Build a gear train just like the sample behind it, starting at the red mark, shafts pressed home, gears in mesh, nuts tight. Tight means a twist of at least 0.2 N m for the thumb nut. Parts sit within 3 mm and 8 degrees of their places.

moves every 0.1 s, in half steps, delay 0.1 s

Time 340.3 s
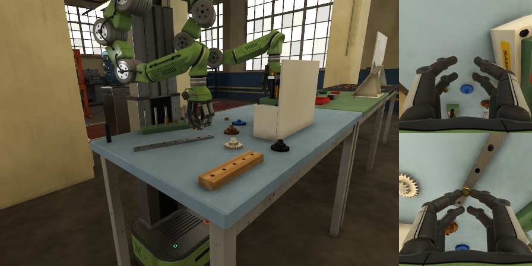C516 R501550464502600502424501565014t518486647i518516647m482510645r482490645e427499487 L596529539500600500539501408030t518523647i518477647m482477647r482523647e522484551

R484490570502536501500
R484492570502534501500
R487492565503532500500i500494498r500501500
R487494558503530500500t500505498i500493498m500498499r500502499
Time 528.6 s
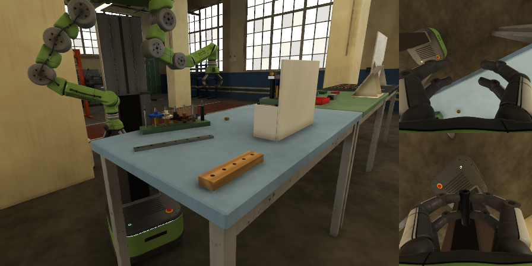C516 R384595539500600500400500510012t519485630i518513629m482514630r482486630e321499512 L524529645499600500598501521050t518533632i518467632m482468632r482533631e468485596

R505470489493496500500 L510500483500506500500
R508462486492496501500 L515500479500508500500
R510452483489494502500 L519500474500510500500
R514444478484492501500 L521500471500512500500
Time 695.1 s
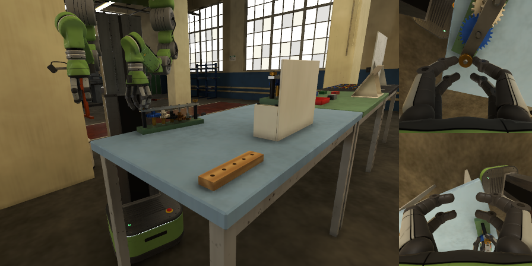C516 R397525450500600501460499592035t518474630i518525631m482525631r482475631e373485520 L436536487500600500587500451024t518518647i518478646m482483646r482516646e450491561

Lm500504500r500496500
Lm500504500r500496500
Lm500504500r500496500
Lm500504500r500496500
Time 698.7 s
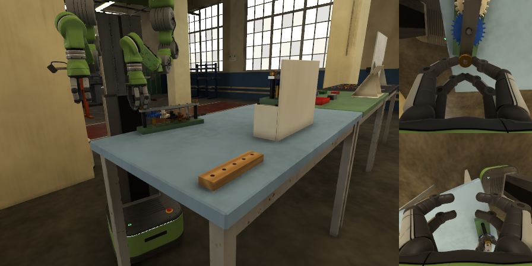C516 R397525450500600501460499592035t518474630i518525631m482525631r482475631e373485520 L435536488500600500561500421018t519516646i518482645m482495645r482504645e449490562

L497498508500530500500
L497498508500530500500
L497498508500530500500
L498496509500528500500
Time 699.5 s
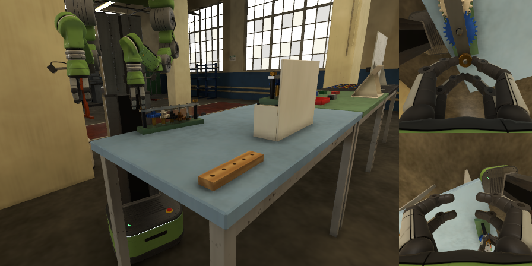C516 R397525450500600501460499592035t518474630i518525631m482525631r482475631e373485520 L434536489500600500538500407018t519516646i518482645m482495645r482504645e450489564

L501498506500512500500i501534482
L500498507500526500500
L500498507500530500500i501534482
L500498507500530500500i501535482
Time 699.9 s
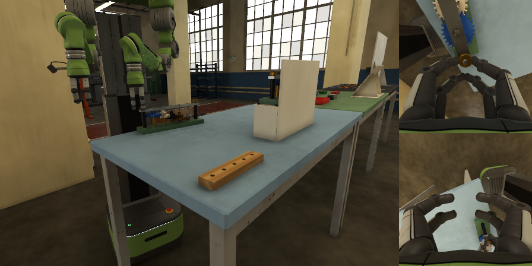C516 R397525450500600501460499592035t518474630i518525631m482525631r482475631e373485520 L434536490500600500524500403018t519516646i518482645m482495645r482504645e450489564

L501498508500532500500i501535482
L501498508500530500500i501535481
L501498506500518500500i502535481
Li502535481
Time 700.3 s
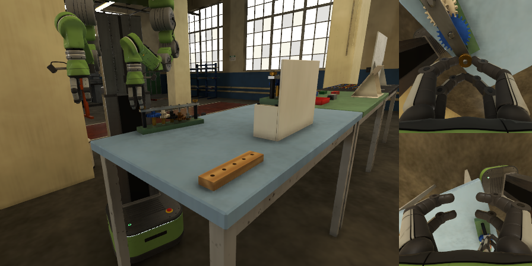C516 R397525450500600501460499592035t518474630i518525631m482525631r482475631e373485520 L434536491500600500506500400018t520516646i518482645m482495645r482504645e450488565

Lt498473486i502535481
Li502535481
L500498503498504499500i502535481
L501498506498516499500i502535481
L501498508500526500500i502535481
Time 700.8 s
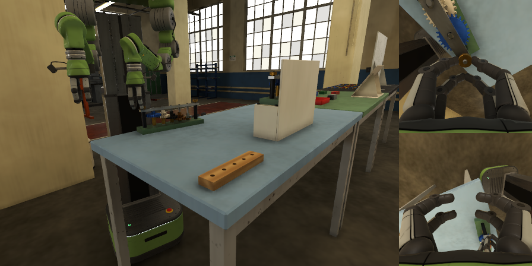C516 R397525450500600501460499592035t518474630i518525631m482525631r482475631e373485520 L434536491500600500499500400018t520516646i518482645m482495645r482504645e450488565

L501498508500532500500i502535481
L502498507500532500500i503535481
L502498507500532500500i503535481
L500498507500530500500i503536481e501488506
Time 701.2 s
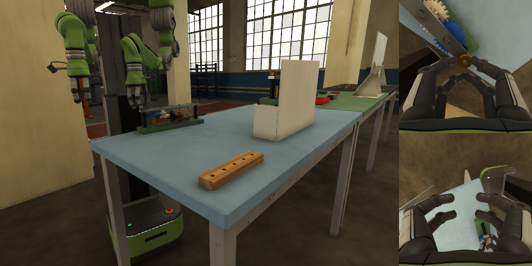C516 R397525450500600501460499592035t518474630i518525631m482525631r482475631e373485520 L435536492500600500480500402017t519515646i518482645m482495645r482504645e450487566

L495498506500520500500i503535481
Li503534481
Li503534481
Li503534481
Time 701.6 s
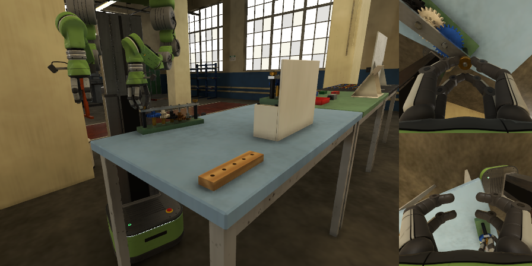C516 R397525450500600501460499592035t518474630i518525631m482525631r482475631e373485520 L435536492501600500472500404016t519515646i518483645m482495645r482504645e450485567

Lt499480490i502527487m500527483r500473483
Lt500493498i501510497m500510496r500490496
Lt500501500i500499500m500499500r500501500
Lt500501500i500499500
Lt500501499i500499499m500499499r500501499
Lt499501499i500499499m500499499r500501499
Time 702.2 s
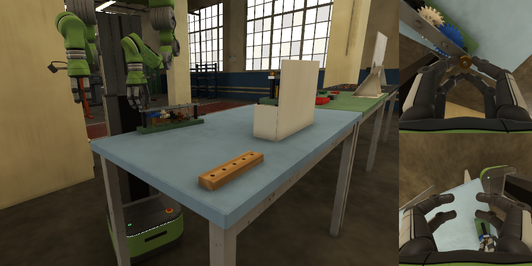C516 R397525450500600501460500592035t518474630i518525631m482525631r482475631e373485520 L434536492500600500471500404022t519518646i518480646m482493646r482507646e450485567

Lt499505500i500495500m500493500r500507500
Lt499510500i500490501m500484501r500516501
Li500489501r500516501
Lt500503500i500494501m500488501r500512501
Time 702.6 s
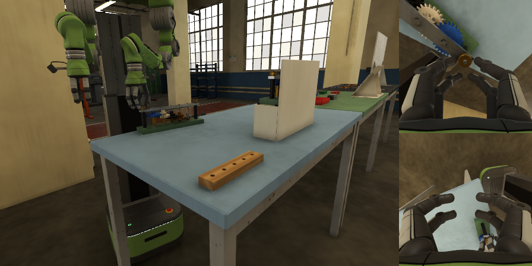C516 R397525450500600501460499592035t518474630i518525631m482525631r482475631e373485520 L434536492500600500471500404039t518527646i518472646m482481646r482518646e450485567

Lt500498500i500500501r500506500
Li500504500r500503500
L500498503500498500500i500505500
L499498502500484500500
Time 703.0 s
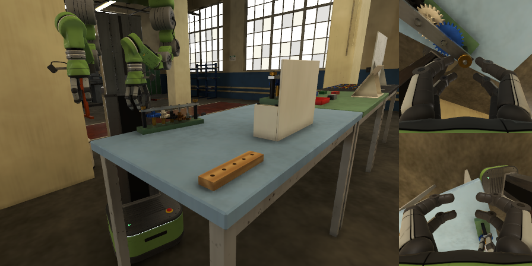C516 R397525450500600501460500592035t518474630i518525631m482525631r482475631e373485520 L434536492500600500473500404036t518525646i518473647m482475647r482525646e450485567

L498500499500470500500i500503500
L498500496500464500500
L501500496500462500500
L501498496500462500500
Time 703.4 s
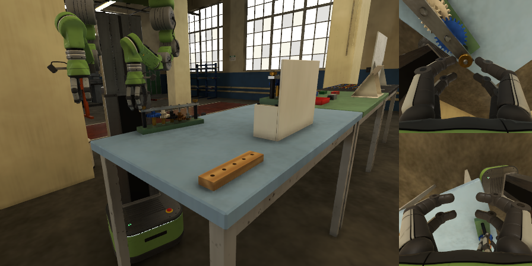C516 R397525450500600501460500592035t518474630i518525631m482525631r482475631e373485520 L434536491500600500497500400034t518525646i518475647m482475647r482525646e450487566

L501498496500462500500
L500500497500462500500
L501500496500462500500
L502500497500462500500
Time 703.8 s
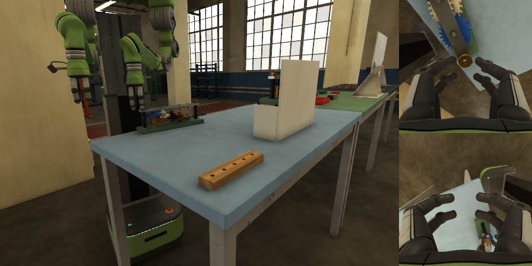C516 R397525450500600501460500592035t518474630i518525631m482525631r482475631e373485520 L434536490500600501525500403034t518525646i518475647m482475647r482525646e450488564

L502498497499462502500
L502500497498462499500
L504500498500464500500
L504498498500464500500
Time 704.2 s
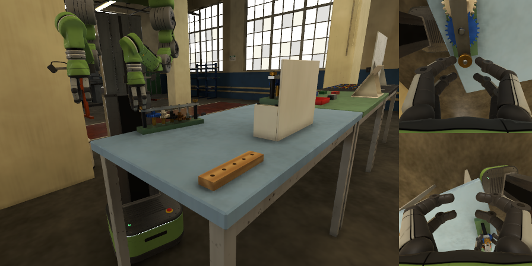C516 R397525450500600501460500592035t518474630i518525631m482525631r482475631e373485520 L435536489500600500551500414034t518525646i518475647m482475647r482525646e449489563

L504498498500462500500
L504500498500462500500
L504500498500466500500
L503500500500478500500
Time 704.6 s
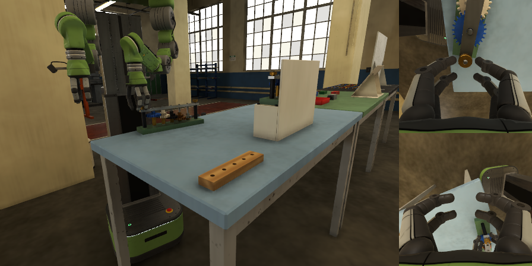C516 R397525450500600501460500592035t518474630i518525631m482525631r482475631e373485520 L435536488500600500573500431034t518525646i518475647m482475647r482525646e449491561

hold
hold
Lt500498500i500503500m500503500r500498500
Lt500496500i500505500m500505500r500495500
hold
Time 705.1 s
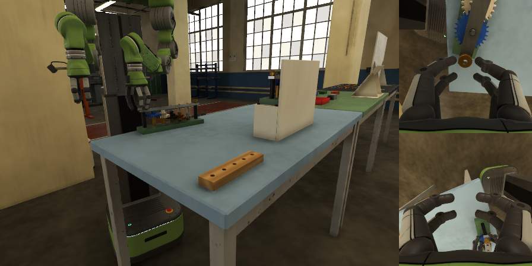C516 R397525450500600501460500592035t518474630i518525631m482525631r482475631e373485520 L436536488500600500575500434028t518522646i518478647m482478647r482522646e449491561

Lt500496500i500505500m500505500r500496500
Lt500496500i500505500m500505500r500495500
Lt500496500i500502500m500505500
Lt500496500i500499500m500505500r500496500
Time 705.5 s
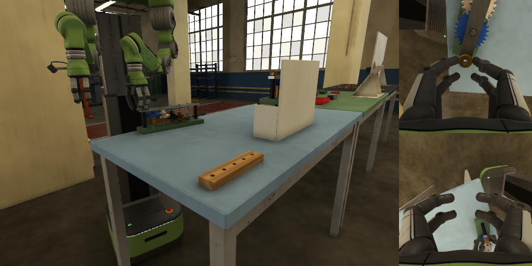C516 R397525450500600501460500592035t518474630i518525631m482525631r482475631e373485520 L436536488500600500575500434022t518519646i518480647m482483647r482518646e449491561

Lt500501500m500505500r500495500
Lm500505500
Li500501500m500505500r500495500
Lm500505500r500495500
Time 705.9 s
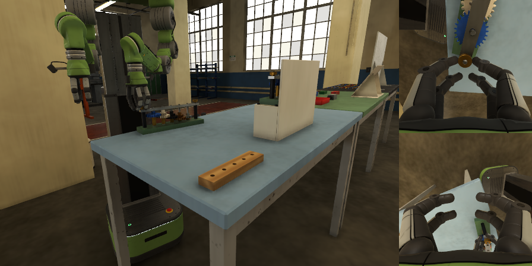C516 R397525450500600501460499592035t518474630i518525631m482525631r482475631e373485520 L436536488500600500575500434024t518520646i518479647m482489647r482512646e449491561

Lm500505500r500495500
Lm500505500r500495500
Lm500505500r500495500
Lr500495500
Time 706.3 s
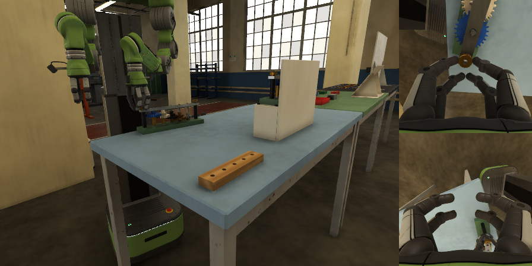C516 R397525450500600501460500592035t518474630i518525631m482525631r482475631e373485520 L436536488500600500575500434024t518520646i518480647m482494647r482508647e449491561

Lt500489496i500518493m500516491r500485492
Lt500477490i500534483m500531479r500470480
Lt500469483i500544471m500541466r500460467
Lt500471484i500543473m500539468r500461469
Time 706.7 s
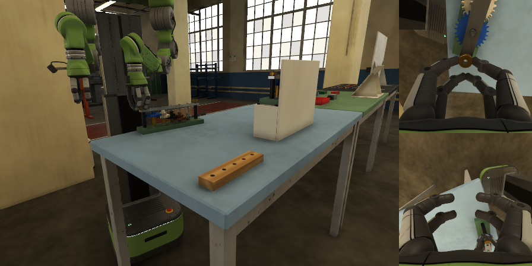C516 R397525450500600501460499592035t518474630i518525631m482525631r482475631e373485520 L436536488500600500575500434018t519516645i518483646m482496645r482505645e449491561

Lt500471484m500540469
Lm500539469
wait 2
L499496504498510499500
L499496504500518500500
L499496504500522500500
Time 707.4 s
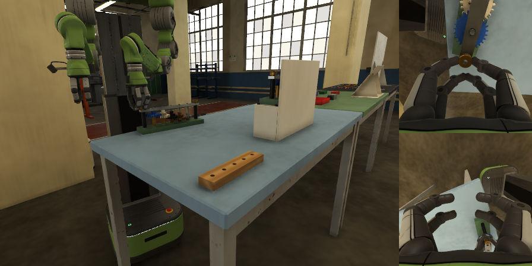C516 R397525450500600501460499592035t518474630i518525631m482525631r482475631e373485520 L435536488500600500571500430018t519516645i518483646m482496645r482505645e449491562

L499496504500520500500
L499498504500514500500
hold
hold
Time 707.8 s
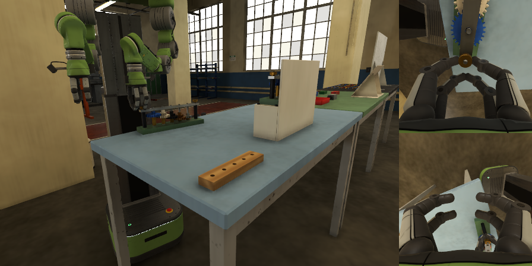C516 R397525450500600501460499592035t518474630i518525631m482525631r482475631e373485520 L435536488500600500564501423018t520516645i518482646m482496645r482505645e449490562

L502496504498510499500
L501496506498520499500
L500498507500524500500
L500498507500522500500
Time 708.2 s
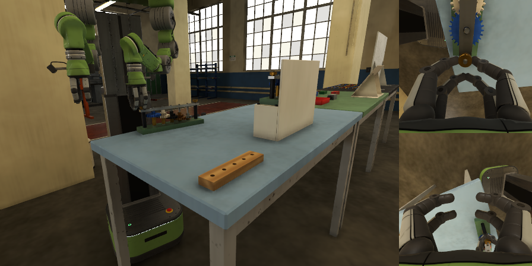C516 R397525450501600501460499592035t518474630i518525631m482525631r482475631e373485520 L434536488499600500556500417017t518516645i518483646m482496645r482505645e449490562

L504498508501514498500
hold
hold
hold
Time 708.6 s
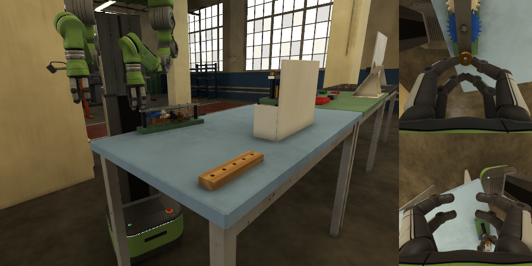C516 R397525450501600501460499592035t518474630i518525631m482525631r482475631e373485520 L434536488500600500551500414016t518515645i518483646m482496645r482505645e449490563

Rt500500501
Rt500495506i500506506m500506506r500494506
Rt500484512i500521514m500521514r500479514
Rt500468516i500538516m500538516r500462516
Rt500460511i500541510m500541510r500459510
hold
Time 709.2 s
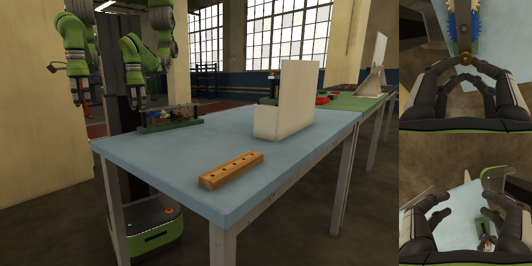C516 R397525450501600501460499592085t518452646i518553646m482553646r482448647e373485520 L434536488500600500551500414016t518515645i518483646m482496645r482505645e449490563

Rt501482499i500514499m500514499r500486499
hold
hold
Lt500478490i501534482m500532479r500469480
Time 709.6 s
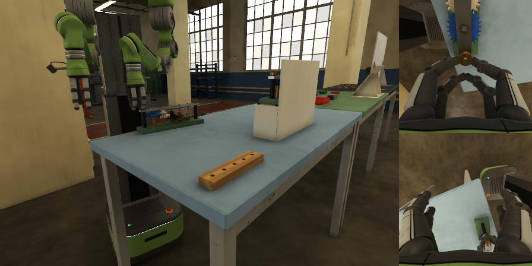C516 R397525450501600501460499592126t519427646i518574646m482574647r482426647e373485520 L434536488500600500551500414016t518515645i518483646m482496645r482505645e449490563

Lt500492497i500513495m500512494r500488494
Lt500501500i500499500m500499500r500501500
Lt500501500
Lt500502500i500499500m500499500r500501500
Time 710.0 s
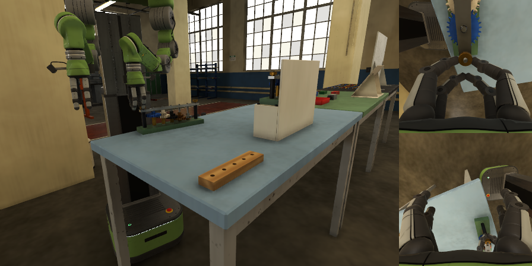C516 R397525450501600501460500592126t519426646i518574646m482574647r482426647e373485520 L434536488500600500551500414022t518518646i518480647m482494646r482507646e449490563

Li500500499m500499499r500501499
Lt500505500i500496500m500494500r500507500
Lt501513500i500490499m500483500r500518500
Lt501513501i500490500m500481501
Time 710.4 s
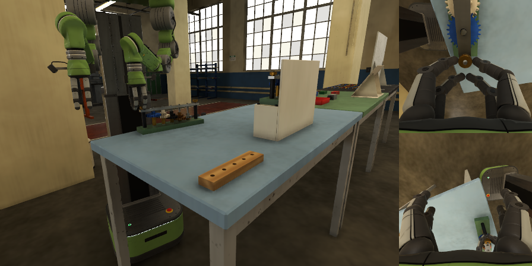C516 R397525450500600501460499592126t519426646i518574646m482574647r482426647e373485520 L435536489500600500551500414031t518523646i518476647m482488646r482513646e449490563

Lt500507501i500495500r500513501
Lt500499500i500501500
Lt500496500
Lt500496500i500502500r500502500
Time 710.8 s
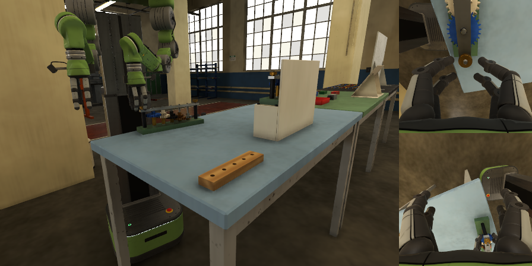C516 R397525450500600501460500592126t519426646i518574646m482574647r482426647e373485520 L435536489500600500551500414040t518528646i518472646m482474647r482526647e449490563

Lm500499500r500501500
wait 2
L500496503
L500486503
R502498504t500503500i500497500m500497500r500503500 L500474503
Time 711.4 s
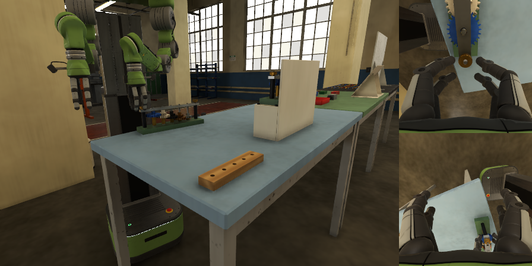C516 R397525450500600501460499592126t519426646i518574646m482574647r482426647e373485520 L435536489500600500551500414038t518527646i518473646m482473647r482527647e449489563

R507498508500496500500t500505502i500494502m500494502r500506502 L500462503
R515496511500490500500t500503500i500498500m500498500r500502500 L500454503
R524494518500482500500t500502500 L510454503
R534492525500476500500t500504501i500494502m500494502r500506502 L524462505500498500500
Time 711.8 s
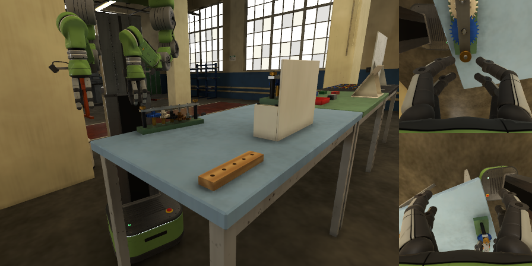C516 R399525451500600501455499589124t519430647i518570647m482570647r482430648e373484520 L435527489500600500551500414038t518527646i518473646m482473647r482527647e449484562

R545492530500472500500t500500499i500499499m500499499r500500499 L542470506500488500500
R552490533500466500500t500503499i500496499m500494499r500506499 L560480509500480500500
R556490536500462500500t500503499m500499498r500503498e508502506 L577488510500476500500
R558490540500462500500t500506500i500495499m500496499r500504499 L589492511500476500500
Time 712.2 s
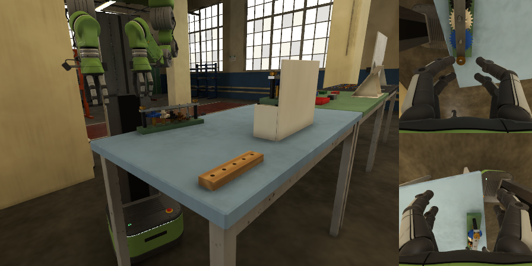C516 R411523458500600501433499574116t519434646i518566647m482565647r482435647e374483522 L448522490500600500561500421038t518527647i518473646m482473647r482527647e452482564

R557490537498462499500t500503500i500495500m500495500r500504500 L596494511500474500500
R556490539501462498500t500505500i500494500r500505500 L597494509501474498500
R554490537501462498500t500508500i500494500m500495500r500505500e514500498 L596496511501474498500
R554490537500462500500t500510500i500494500m500495500r500505500 L598494512500472497500
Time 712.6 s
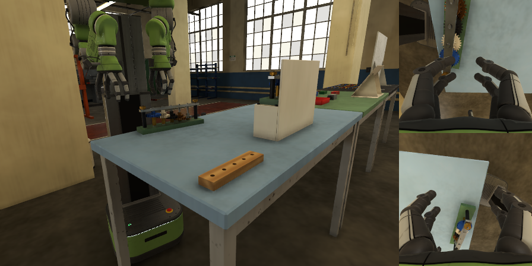C516 R423521466499600500415499552103t519440647i518560646m482560647r482440647e376483523 L469521492499600500575501434038t518527647i518473646m482473647r482527647e457481565

R556488536500462500500i500494500m500495500r500505500 L597494514500472497500
R554488537501464498500t500506500i500494500m500495500r500505500 L596492518501474498500
R552492538501464498500t500505500i500494500m500495500r500505500 L590496529501472498500
R552492538498462499500t500506500i500494500m500495500r500505500 L586496541500470497500
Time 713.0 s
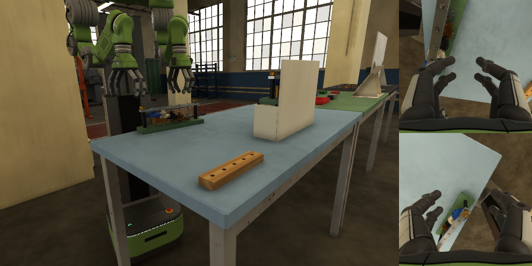C516 R435519474499600500404499527087t519449646i518553646m482555646r482446646e380481522 L489520496499600500587501451038t518527647i518473646m482473647r482527647e461480564

R550492537498462499500t500505500i500494500m500495500r500505500 L581498552498470499500
R546494536501462498500t500506500i500494500m500492500r500505500 L576498558500472500500
R543498536501462498500i500494500m500495500r500505500e522502497 L574498562501472498500e507496508
R541498535501462498500t500506500i500494500m500493500r500508500 L574498562501470498500
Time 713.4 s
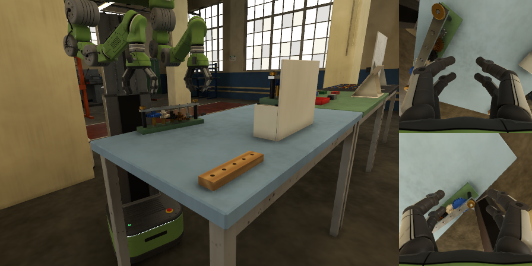C516 R445518482499600500400499498074t519456646i518546646m482547646r482451646e384480522 L507519508499600499596501471038t518527647i518473646m482473647r482527647e464481568

R541498535501462498500i500495500m500495500r500505500 L574500562501470498500
R543498536501462498500t500506500i500495500m500495500r500507500 L574500562501470498500
R543498536500464500500i500495500m500495500r500505500 L572500560501470498500
R542498538500462500500t500504500i500495500m500495500r500507500 L572500560501470498500
